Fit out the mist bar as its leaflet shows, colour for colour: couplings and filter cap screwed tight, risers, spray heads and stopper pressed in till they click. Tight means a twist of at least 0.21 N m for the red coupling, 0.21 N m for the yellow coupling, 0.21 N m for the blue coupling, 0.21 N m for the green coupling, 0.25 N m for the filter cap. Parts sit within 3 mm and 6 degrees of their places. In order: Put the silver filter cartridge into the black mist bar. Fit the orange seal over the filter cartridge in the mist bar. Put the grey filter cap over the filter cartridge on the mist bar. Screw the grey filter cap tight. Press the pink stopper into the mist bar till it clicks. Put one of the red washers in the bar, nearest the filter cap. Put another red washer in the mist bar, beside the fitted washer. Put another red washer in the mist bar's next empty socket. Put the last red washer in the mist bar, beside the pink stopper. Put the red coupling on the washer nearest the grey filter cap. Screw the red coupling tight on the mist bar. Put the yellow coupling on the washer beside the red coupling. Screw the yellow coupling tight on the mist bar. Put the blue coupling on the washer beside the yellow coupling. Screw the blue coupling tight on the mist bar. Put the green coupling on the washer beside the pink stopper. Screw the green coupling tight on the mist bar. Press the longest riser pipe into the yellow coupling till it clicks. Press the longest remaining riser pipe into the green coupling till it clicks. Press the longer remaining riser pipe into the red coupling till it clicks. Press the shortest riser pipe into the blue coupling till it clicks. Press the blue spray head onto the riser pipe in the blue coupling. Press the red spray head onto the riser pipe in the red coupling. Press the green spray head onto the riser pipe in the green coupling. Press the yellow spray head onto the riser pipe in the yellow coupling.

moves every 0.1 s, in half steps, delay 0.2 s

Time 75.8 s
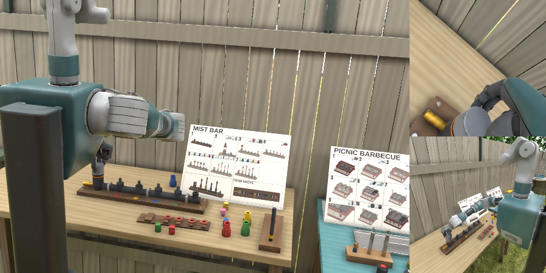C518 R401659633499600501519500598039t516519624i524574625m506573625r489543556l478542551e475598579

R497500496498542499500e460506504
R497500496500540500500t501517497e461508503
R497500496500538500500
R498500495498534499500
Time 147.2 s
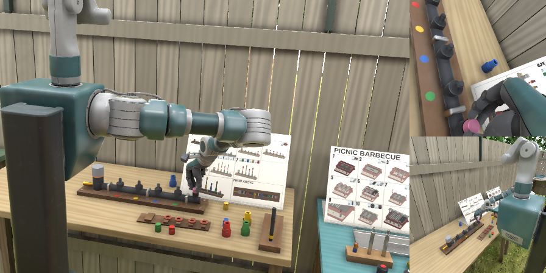C518 R499666611508600502447503585016t517529625i524560626m506560626r490541560l479540554e535579523

Rt500498500i500503500m500503500
Rt500495499i500506500m500507499r500500501l500500501
Rt499493499i500509500m500510499r500499503l501499502
Rt499496499r500498503l501498503
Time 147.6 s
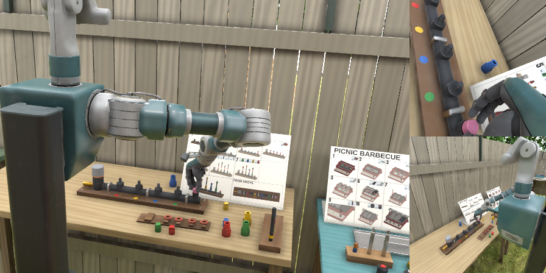C518 R499666611508600502447503585021t517526626i524563626m506563626r490541559l479540553e535579523

Rm500504500r500498503l501498503
Rr500500502l500500502
Rt499501500r500500502l500500502
Rr500500502
Rr500500502l500500502
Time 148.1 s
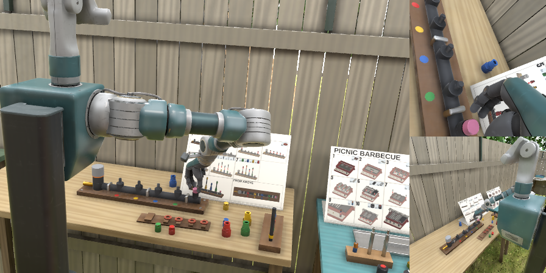C518 R499666611509600502447503585035t516522625i524571626m506572626r490540563l479539557e535579523

hold
Rr500501501
Rr500501501l500500501
hold
hold
R496498498
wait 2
R496490498
R495480497
R495466497
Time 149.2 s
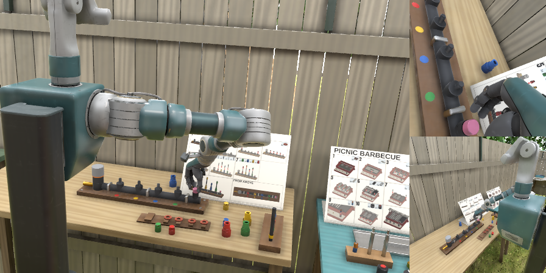C518 R498666611509600502447503585034t515522625i524571626m506571626r490540566l479539560e535579523

R495458497e503482490
R491460491500492500500e504482488
R484472483499480502500
R480488474498472504500
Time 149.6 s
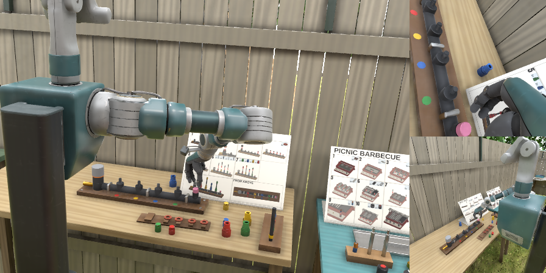C518 R498658611509600502446503584034t515522625i524571626m506571626r490540566l479539560e536577521

R474496471498466504500
R471504468496462503500
R470504467497462501500
R471504468498462504500
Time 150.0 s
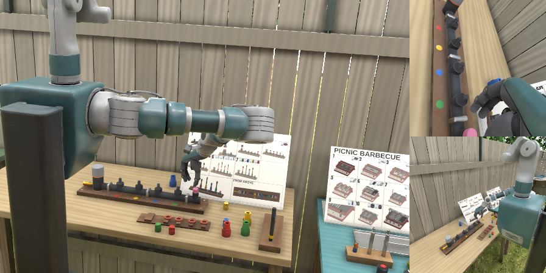C518 R494657605506600502430503571034t515522625i524571626m506571626r490540566l479539560e536576519

R472504466498462504500
R474504467498464504500
R471504468496464503500
R471506468496462503500
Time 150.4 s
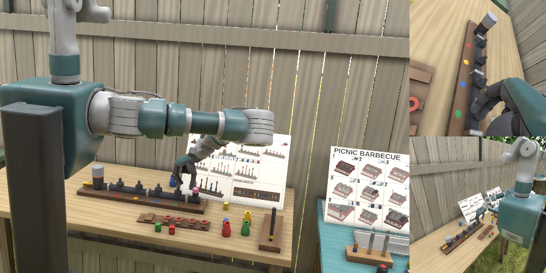C518 R489658599504600502413502549034t515522625i524571626m506571626r490540566l479539560e536578518

R471506468497462501500e498502513
R474506467499462502500e497502514
R473506469498462504500
R475514470496464503500
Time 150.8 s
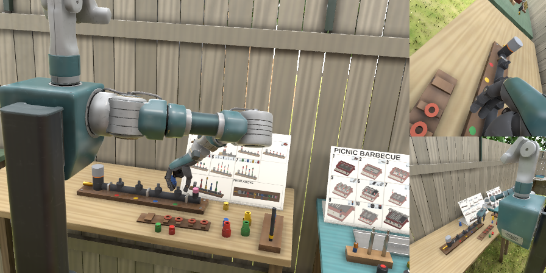C518 R483659592502600501403502524034t515522625i524571626m506571626r490540566l479539560e536579520

R478524473497464501500
R481536475500462500500
R483542476500462500500
R485542477498466499500
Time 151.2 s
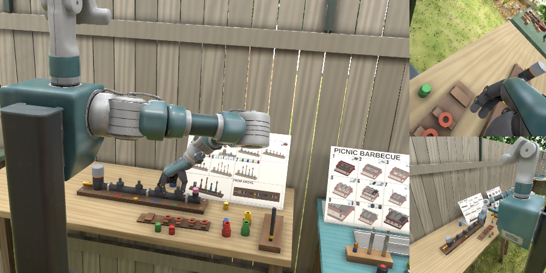C518 R479663587500600500400500498034t515522625i524571626m506571626r490540566l479539560e535581523

R486538479500470500500
R488532485500474500500
R491524487500478500500
R494516490500484500500e492504516
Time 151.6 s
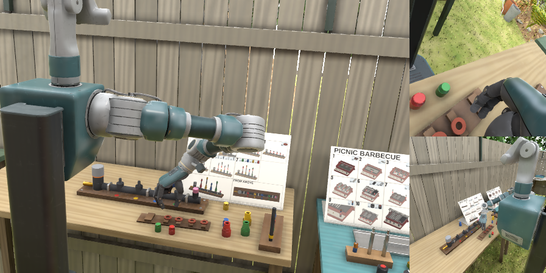C518 R476671582500600500403500474034t515522625i524571626m506571626r490540566l479539560e533585529

R496512494500490500500
hold
hold
hold
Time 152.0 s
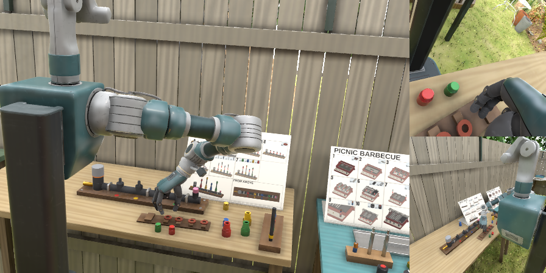C518 R475675581499600500407499464034t515522625i524571626m506571626r490540566l479539560e531587532

R497498496
Rt500496501i499505501m500496498
Rt500486502i497516502m499483486
Rt500474500i494527500m499473467
Rt500471498i493528497m500477458
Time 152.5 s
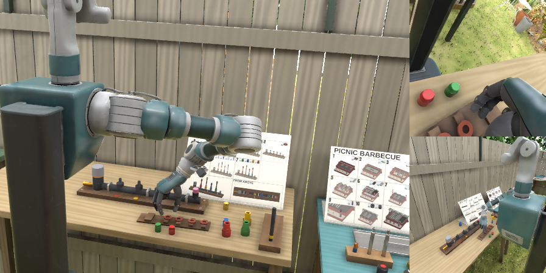C518 R475675581499600500407500464036t515520625i523574626m506569624r490540566l479539560e531587532

Rt500478497i494519496m501489467
Ri498509497
Ri499503499m501499494
Rm500500495
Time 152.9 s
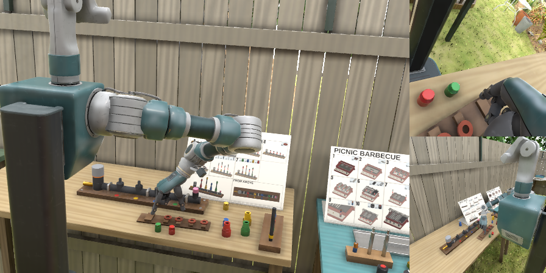C518 R475675581499600500407500464068t515490624i516604624m506543581r490540566l479539560e531587532

hold
hold
R498500499t500510502i499494502
R497502501501500498500t500516502i499489502
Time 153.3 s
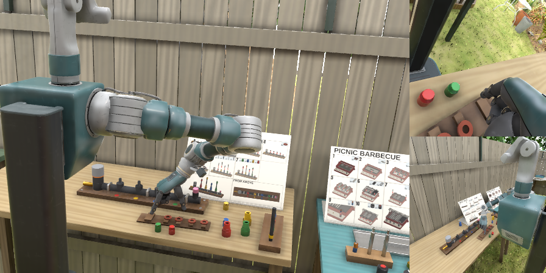C518 R475675581499600500407500464071t515488623i516606624m506543575r490540566l479539560e531587532

Rt500515501i499488501
R496502498t500511500i500489500
R498502499t500509499i500490499
R498504499t500512500i500488500
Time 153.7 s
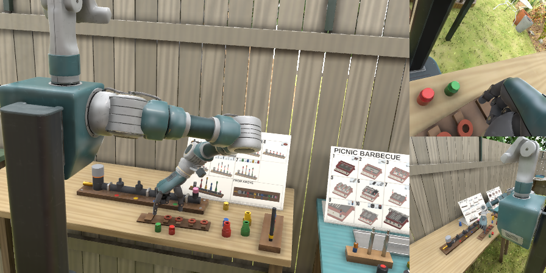C518 R475675581500600500407500464050t515503625i515594626m506543574r490540566l479539560e531587532

R498504499t500513500i500488500
R498504499t500511500i500487500
R498504499t500509500i500488500
R498504499t500499500i500498500
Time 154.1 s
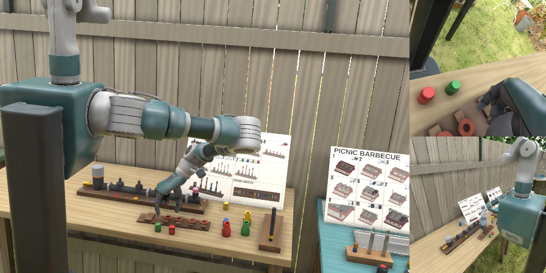C518 R475676581500600500407500464030t515516625i515580625m506543574r490540566l479539560e531587532

R498506499t500501500i500497500m500500498r500500498l500501498
R496510498t500501500i500497500m500501500r499500500l500501500
R496512498t500504500i500495500
R496512498i500497500m500500501r500500501l500500501
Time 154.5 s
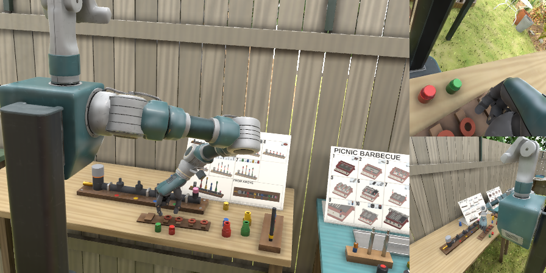C518 R475678581500600500407500464023t515520625i515573625m506543573r490541565l479539559e530588533

R498512499t500504499i500496499m500500499r500500499l500500499
R498512499t500502500i500498500m500500501r501500500l500499500
R498510499t500501500i500499500r500500501
R496506498i500501500m500500501r500500501l500500501
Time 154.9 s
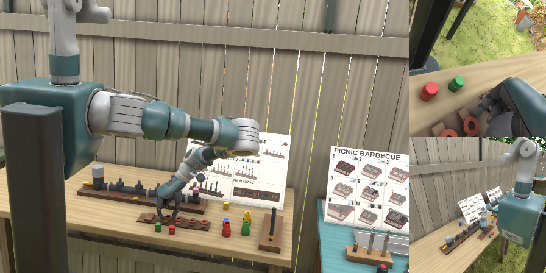C518 R475680581500600500407500464017t515524624i515569625m506543573r490540565l479539559e530589533

R498504499
hold
hold
hold
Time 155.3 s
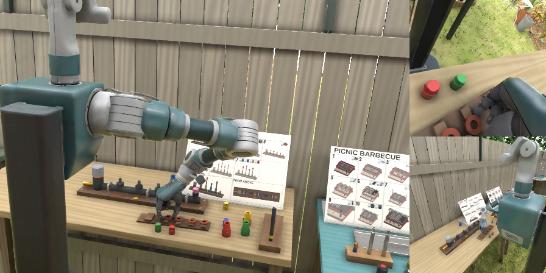C518 R475682581500600500407500464017t515524624i515569625m506543574r490540566l479539560e529590534

R497500496
R498500495
hold
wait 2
Rt500506500i499497500
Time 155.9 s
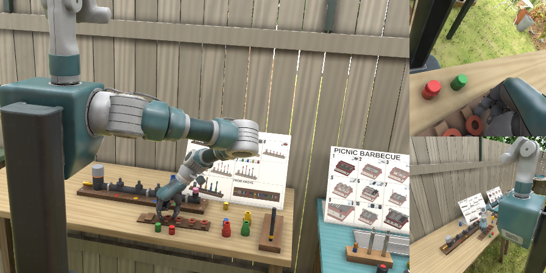C518 R475682581500600500407500464017t515524624i515569625m506543574r490540566l479539560e529590533

hold
Ri500496501
Rt500501499i501500500
Rt501505499i501496499m500500499r500500499l500500499
Rt501509498i501492498m500500497r500500497l501500497
Rt501509498
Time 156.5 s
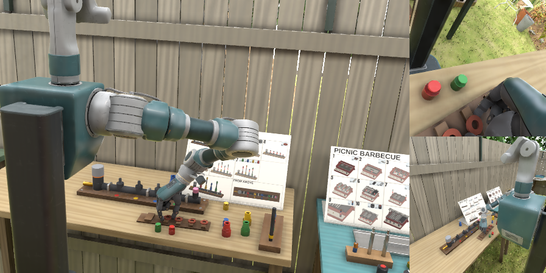C518 R475682581500600500407500464013t515528625i515568626m506543574r490540566l479539560e529590533

Ri501491498m500500497r500500497
Rt501508498m500500497r500500497l501500498
R498498499m500500497l500500498
R498494499m500500497r500500497l500500498
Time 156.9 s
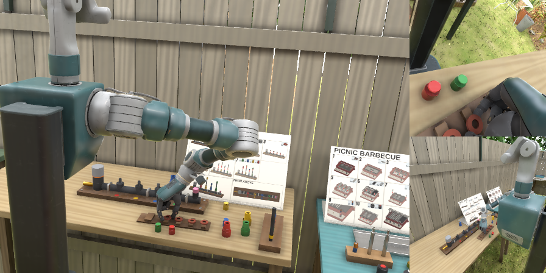C518 R475682581500600500407500464011t515529624i515567625m506543571r490540563l479539557e529591533

R498488499m500500497r500500497l500500498
R498484499
R496480498m500500497r500501497l500501498
R496476498
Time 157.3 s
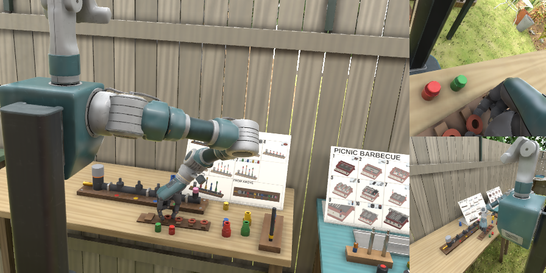C518 R475681581500600500407500464011t515529624i515567625m506543567r490540560l479539555e530590533

R496472498
R498472499m500501498r500501499l500501499
R498474499e505484498
R498478499
